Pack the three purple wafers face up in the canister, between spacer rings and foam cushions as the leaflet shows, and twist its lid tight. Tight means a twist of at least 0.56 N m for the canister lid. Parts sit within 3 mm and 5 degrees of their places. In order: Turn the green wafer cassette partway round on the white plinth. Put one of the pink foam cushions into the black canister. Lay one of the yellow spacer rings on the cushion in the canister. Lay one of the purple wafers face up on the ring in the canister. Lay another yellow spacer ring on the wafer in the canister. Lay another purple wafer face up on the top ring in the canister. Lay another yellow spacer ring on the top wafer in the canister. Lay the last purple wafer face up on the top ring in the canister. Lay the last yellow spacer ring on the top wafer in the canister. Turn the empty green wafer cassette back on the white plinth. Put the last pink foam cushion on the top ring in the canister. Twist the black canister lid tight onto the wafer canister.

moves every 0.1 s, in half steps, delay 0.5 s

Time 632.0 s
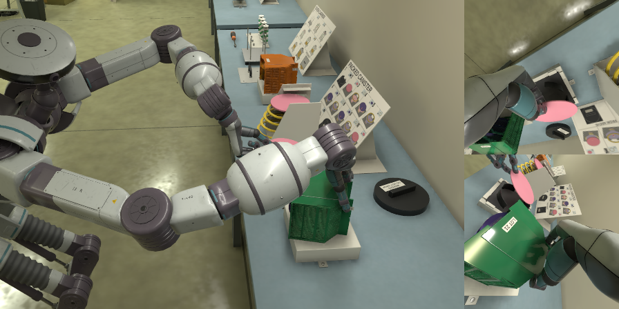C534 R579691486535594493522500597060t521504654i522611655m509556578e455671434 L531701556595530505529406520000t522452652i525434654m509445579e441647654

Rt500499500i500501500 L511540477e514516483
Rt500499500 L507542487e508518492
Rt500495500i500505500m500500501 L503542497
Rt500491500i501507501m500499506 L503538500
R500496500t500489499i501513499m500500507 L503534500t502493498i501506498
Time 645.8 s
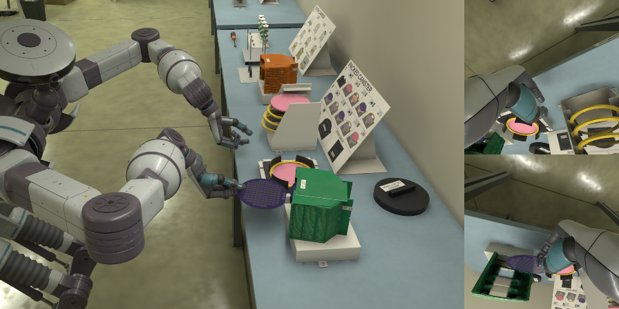C534 R507707517598506481498598520000t522550653i526565654m509556579e445654420 L513715601595529506527406522003t521459653i524425655m509446593e407662693

R578484541503482514500 L499500516
R564490527503484511500 L499500507
R545494517501488507500 L499500504
R528496508
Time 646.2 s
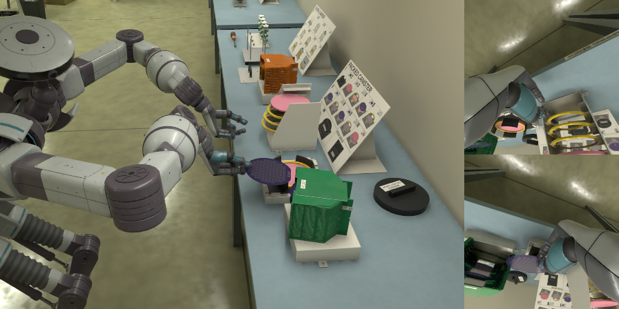C534 R515700536598516491486597519000t522550653i526565654m509556578e452649432 L510716619599515506514403520003t521459653i524425655m509446593e391666703

R516498504500496503500
R508498503
R506498500500498500500
R501500499
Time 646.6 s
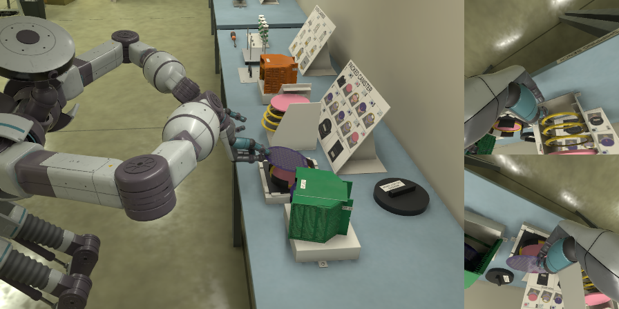C534 R530697545597526503474595518000t522550653i526565654m509556579e454649436 L509716622599513506512403520003t521459653i524425655m509446593e388667704

hold
hold
R500514508501500499500 L514500500
R501532518503498497500 L530500501
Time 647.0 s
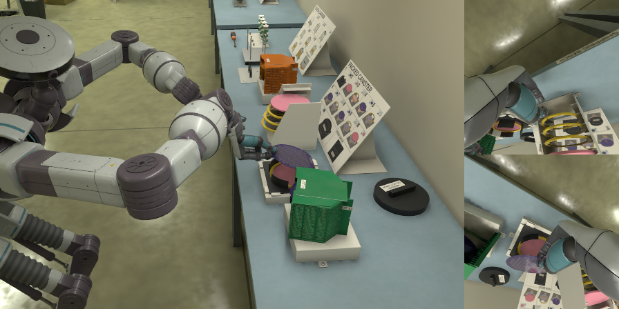C534 R533697547596528506472594517000t522550653i526565654m509556579e454649437 L509716622599513506512403520003t521459653i524425655m509446593e388667704

R504548524503498494500 L549500501
R507556524504498493500 L564500501
R504556518 L564498501
R503550508t502510497i501490497 L554500503
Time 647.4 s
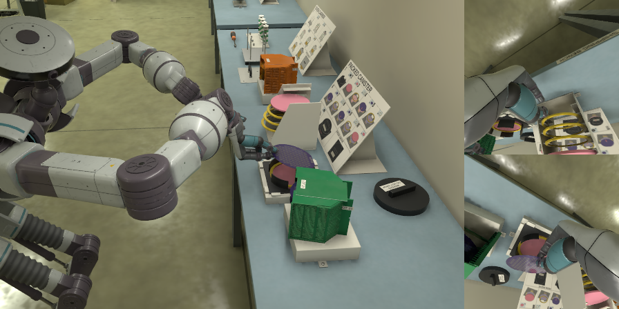C534 R533697546596527506472594517000t522550653i526565654m509556579e455650437 L510716622599513506512403520003t521459653i524425655m509446593e389667703

R501538501t500503499i500497499e503516503 L540500503
R499528499t500499500i500500499 L528498500t500499500i500502500
R500514500501500501500i500501500 L516498501t500496500i500505500
R500504500500500506500i500501500 L507500501i501505500e506494497
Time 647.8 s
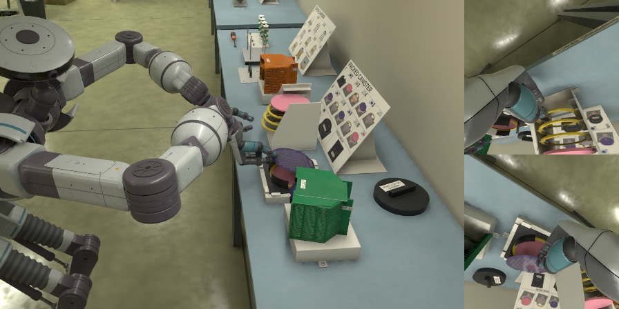C534 R534707551597524508475595520000t522550653i526565654m509556579e457657440 L521716622599513506512403520003t521459653i524425655m509446593e396667700

R503496500499500513500t500499500i500501500 Lt500496500i501505500e501492499
R503494500499500521500t500497500i500502500 Lt500496500i501505500
R504490501499500530500t500493500i499507500m500499504 Lt500496500i500505500
R503500500497500537500t500495500i499507500m500500507 L499504501500500500500t500496500i500503500
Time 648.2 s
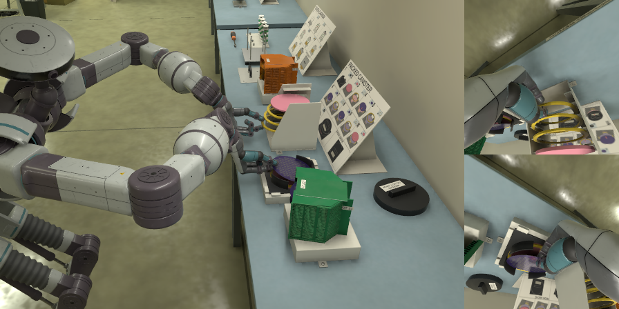C534 R534715552597523508476595520000t522548653i526566654m509556579e457660441 L529716623599513506512403520002t521458653i524426655m509446593e400667698

R503494500499500538500i499505500m500500507 Lt501496499i501506498m500500499
R497496500499500538500m500497506 Lt501490496i502511495m500500496
R493498501497500534500t500499500i499501500m500498505 Lt502486494i503516493
R493502501499500527500m500499505e507494521 L499500499i502514494m500500496
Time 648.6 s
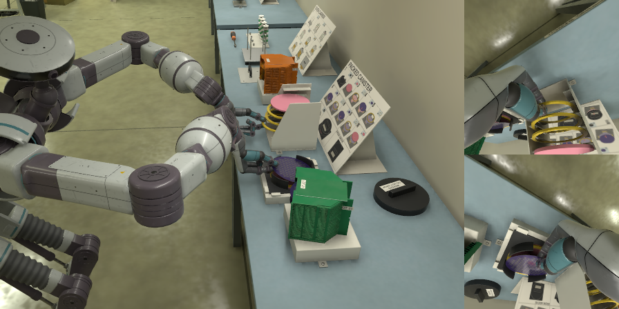C534 R534714552594534508465592519000t522546653i525568655m509556579e458657443 L529716623599513506512403520000t521454653i525432656m509446593e401666697

R492508500499500516500 L487500499t501486495i502514495m500500496
R487510499m500501503 L473498499m500500496
R469498497500500494500 L452498497t502486496m500500496
R456482493501500487500 L436498496
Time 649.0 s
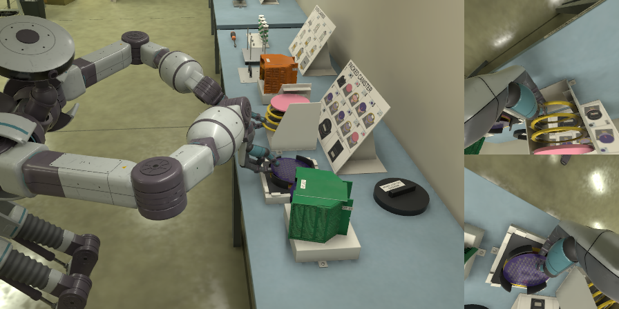C534 R534715552581558507442579518002t522542653i524575655m509554587e460657447 L529716623599513506512403520000t521453653i525434655m509446590e400666698

R450470482501502484500 L426498494m500500496
R456470467500502483500 L422498496
R473478448497506477500 L418500494m500500496e449502523
R489488429496512473500 L414500490e452498520
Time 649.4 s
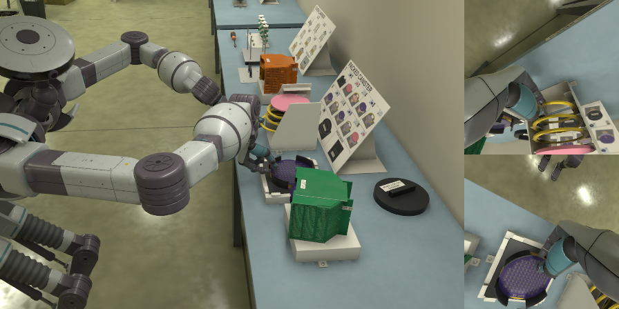C534 R531717552575565507435574517003t522541653i524575655m509554592e460656447 L525716623599513506512403520000t521452652i525434655m509446585e397666700

R499490414496516470500e466492432 L419498470m500499498e473500510
R501492405496516470500e462498428 L429498449e503502497
R506486401497514469500e456496428 L460488424e547490482
R504496400496514470500 L489484407500500503500
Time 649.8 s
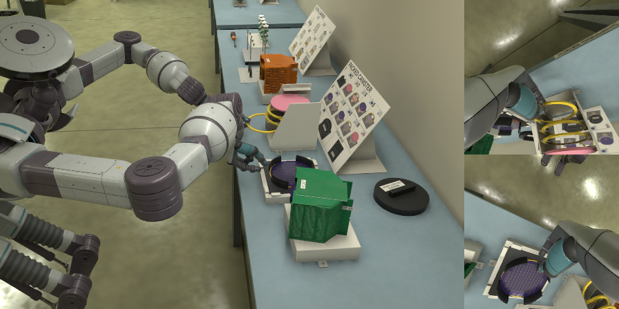C534 R522711547583555506445581518003t521541653i524575655m509554592e455653437 L510715622599513506512403520000t521452653i525434655m509446581e387667704

R506492401496516470500 L511468401500500506500
R507490405496516470500 L518456402500500508500
R503494421497512475500 L528458407500500508500
R501494439497510480500e470508465 L540462409499500507500e598464428
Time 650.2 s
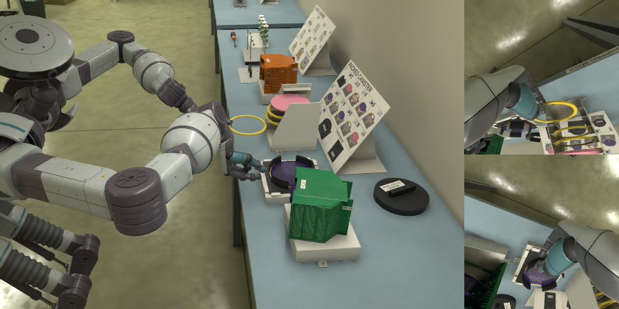C534 R522707528593536495466592521003t521541653i524575655m509554593e446652422 L493715614599513506512403520000t521452653i525434655m509445579e387667704

R501496462497508486500 L557474415499498507500
R501498479497504492500 L569482422499500507500
R501502487499502496500 L578492428499500507500
R503498492 L578492431500500506500
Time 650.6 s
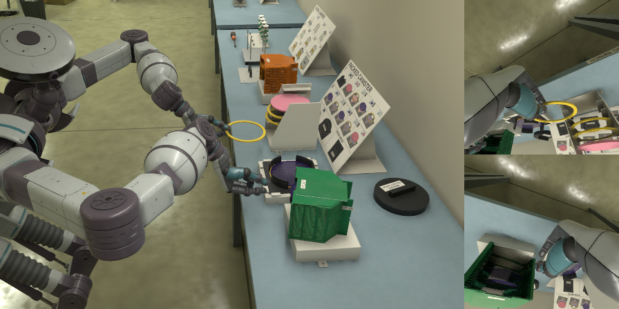C534 R523705507598515485488597521003t521541653i524575655m509554593e437656409 L495708594598517505516403520000t521452653i525434655m509445579e408662693

L578492431500502506500
R499500499 L576492432e557486426
L566494442500500503500e548486432
L552494453500500503500
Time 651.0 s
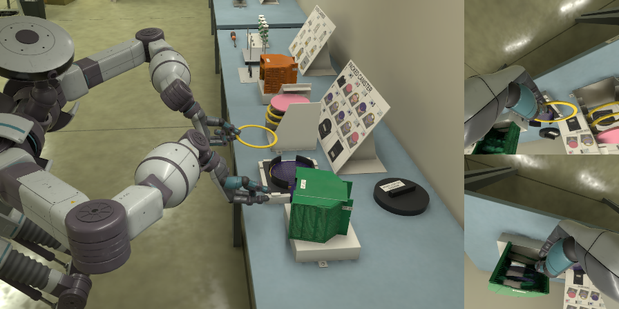C534 R524703499598506480498598520003t521541653i524575655m509554593e434656406 L507703577597523506521404520000t521452653i525434655m509445579e426657677

L535496470
L523498483
L511500492
L506498494499500501500
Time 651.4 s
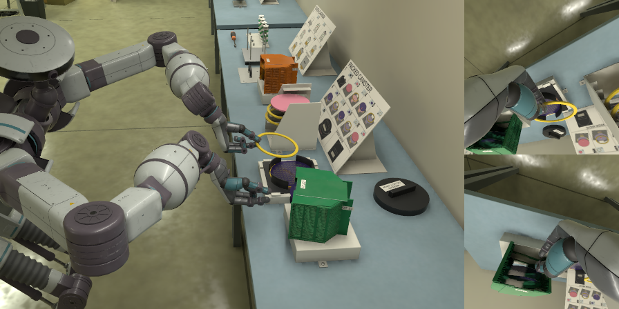C534 R524703499598505480499598519003t521541653i524575655m509554593e433656405 L524702562596526506525405520000t521452653i525434655m509445579e439655661

L503498497
L501500499
hold
hold
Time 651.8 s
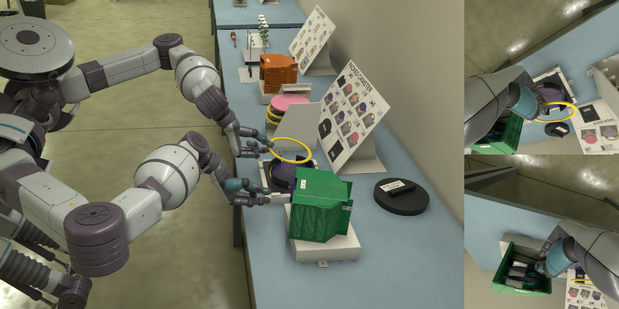C534 R524703499598505480499598519003t521541653i524575655m509554593e433657405 L531702556596528506526406520000t521452653i525434655m509445579e442655655

R511500497 L503512492
R527500493 L504524482500498500500
R547500490 L507538473499496501500
R558500487 L508544475497496500500
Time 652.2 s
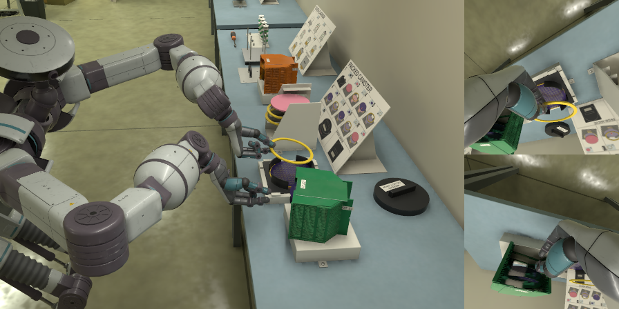C534 R524703499598505480499598519003t521541653i524575655m509554593e433657405 L531701556596528506527406521000t521452653i525434655m509445579e443655655

R558500487e507498507 L507548482497498500500
R549500487e507496507 L506544494t502489496i502511496e506518492
R537498491e506498506 L501534501t501496499i501504499e501514499
R527496496t500501500e504500504 L500522500t500501500i500499500
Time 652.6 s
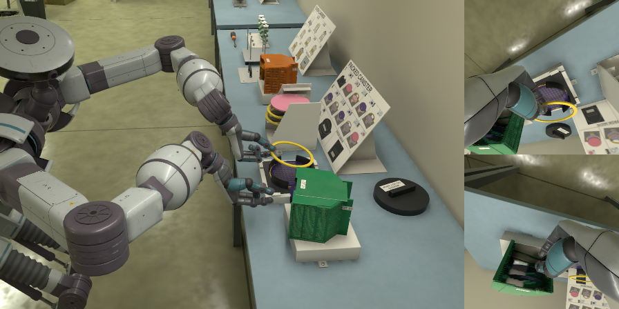C534 R529703497598505480499598519003t521541653i524575655m509554593e434657406 L532706552596529507527406522000t521452653i525434655m509445579e445657651

R514500497t500504500i500496500e503502503 L500514500500500503500
R507498499e500500500 L503502500500500506500t500501500i500499500
Rt500503500e499496499 L503496500500500514500t500501500
R500498500t500503500i501496500 L501496501499500521500t500503500i499497500
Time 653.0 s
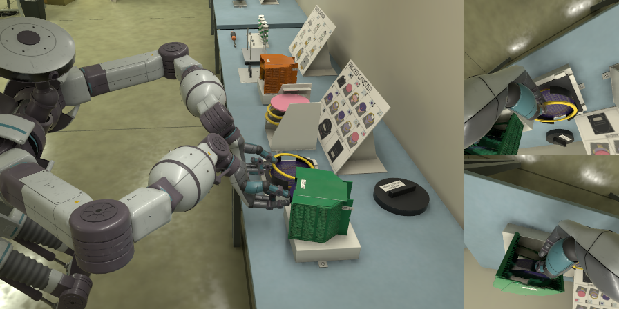C534 R540703495598505480499598519003t521541653i524575655m509554593e436657408 L533714550595529508526406523000t521452653i525433655m509445579e446661649

R500496500t500503500i501496500 L503494500499500530500t501506500i499493499m500501504
R501494501t500503500i501496500 L506494500497500537500m500503506
Rt499503500i500496500 L506494500497500540500t500502500m500501509
Rt500503500 L503498500499500538500m500500507
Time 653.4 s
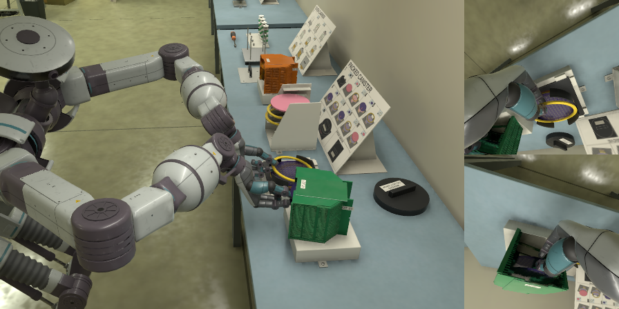C534 R542703495598505480499598519000t522545653i524571655m509554593e436657408 L533716550594533508531408523000t521454653i525431655m509445579e447662648

Rt500499500i499500500 L499500499499500533500i500500501m500500504
Rt501504498i501495498m500500499 L496504499497500525500m500500503
Rt501510497i502489496m500500496 L492510500499500516500m500500503
R497500500t502514495i503486494 L486512500501500504500
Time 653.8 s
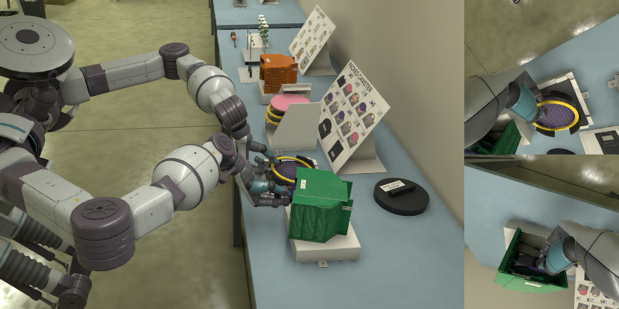C534 R542702495598505480499598519000t522548653i525567655m509554593e436656408 L534716550583555507552418524003t521460653i524425654m509447585e449660644

R487500501m500500496 L469498500501500493500m500499503e490490521
R473498504i502487495m500500496 L453480501501500487500e483478534
R453496510t501512496m500500496 L446470517500500483500
R438496514m500500496 L448472538501500482500
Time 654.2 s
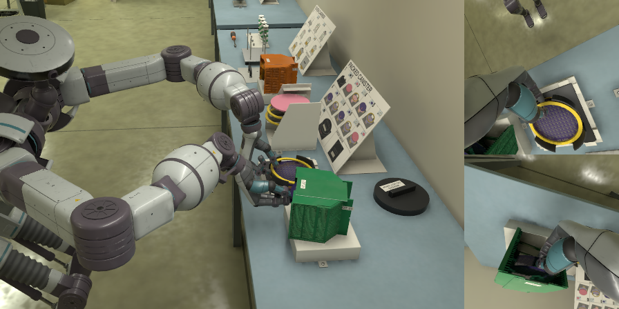C534 R542702495598505480499598519000t522549652i525566655m509554591e436656408 L532718550571570506567430525003t521459653i524425655m509447590e450661640

R428500516m500500496 L462484569501500479500
R425500516e490496490 L477492593501500476500e441500596
R421500517m500500496e493494493 L486498607501500476500e432504599
R417498521e497494497 L485498609503502477500e427506596
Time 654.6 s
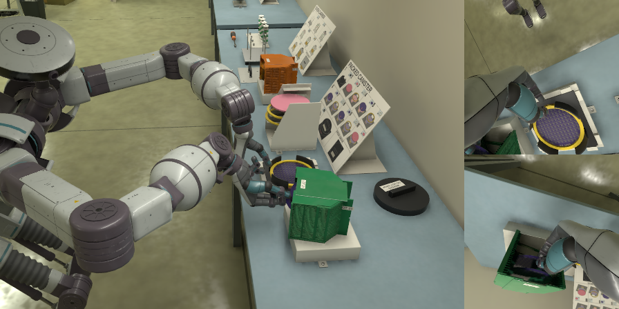C534 R537702496598505480499598520000t522550652i525566654m509554586e435656407 L524715551577564506561425524003t521459653i524425655m509446593e447658647

R415496531e508494508 L485498609503502477500e421512593
R424496545m500501499e524492527 L485498609503502477500e415516591
R456496572e548490557 L487498609503502477500e410518588
R490498592500500500500e567488581 L487498609501500476500e407518579
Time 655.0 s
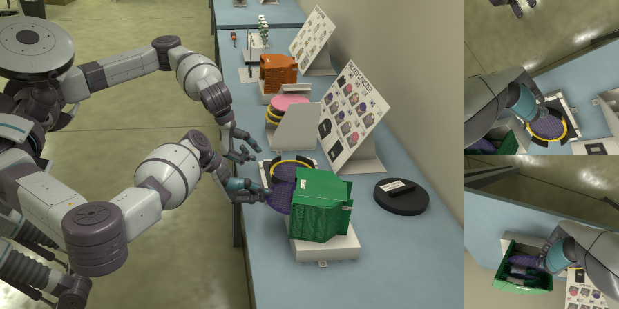C534 R521702499598505481498598520000t522550652i525565654m509554581e433656405 L519712569586550507547415524003t521459653i524425655m509446593e436658666

R514498602500496506500e565486585 L487500612501500476500
R524494600500490511500e554484576 L487500609501502479500
R537490593501486513500e542486568 L487498592501502482500
R550488586501482513500 L489496571503500483500
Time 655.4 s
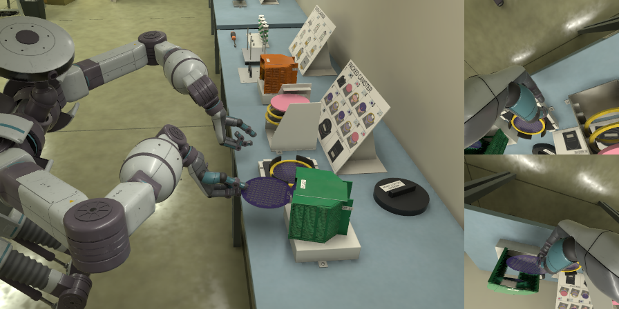C534 R506701508598505481499598520000t522550652i525565654m509555579e437654410 L516710592594535506533408521003t521459653i524425655m509446593e418661685

R567488572501480516500 L493498547501500487500
R579486557501480518500 L499500530501500493500
R576488540501482516500 L500502517
R565490528503484511500e507496516 L500502508500500497500
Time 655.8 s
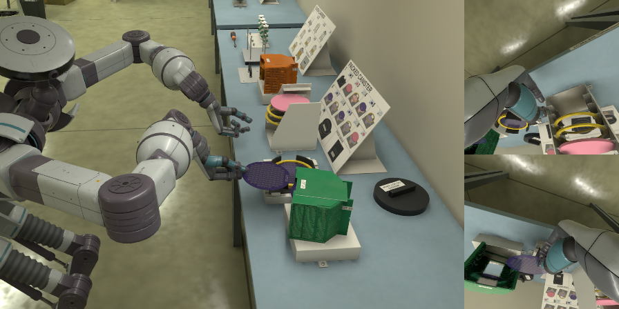C534 R510700530598511487491598519000t522550652i525565654m509555579e449651426 L513710614598520506518404520003t521459653i524425655m509446593e398665699

R544494516501488507500e504498510 L499500504
R527494510501492504500e501498504 L499498501
R514498506
R510498501
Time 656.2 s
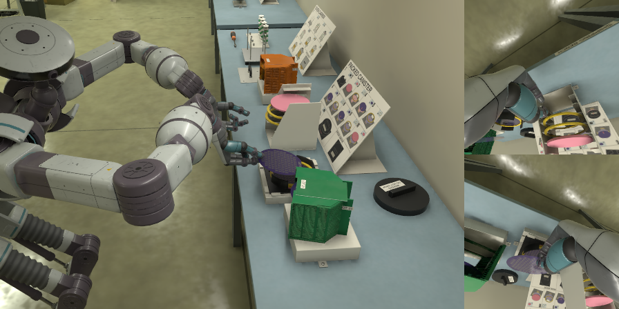C534 R525698543597523499477596518000t522550652i525565654m509555579e454650435 L513709621599514506512403519003t521459653i524425655m509446593e390667703

R506498500500498500500
R501500499
hold
hold
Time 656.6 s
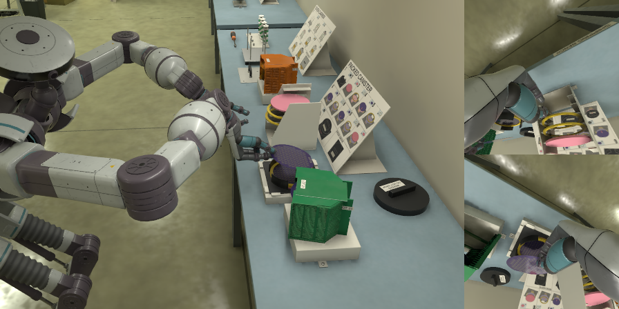C534 R532697546596527505472595517000t522550652i525565654m509555579e454650437 L512709622599513506511403520003t521459653i524425655m509446593e390667703

R500512508501500499500 L513500501
R501528516 L530500501
R503544523501498496500 L552500501
R506552523501496496500 L566500501e540492480
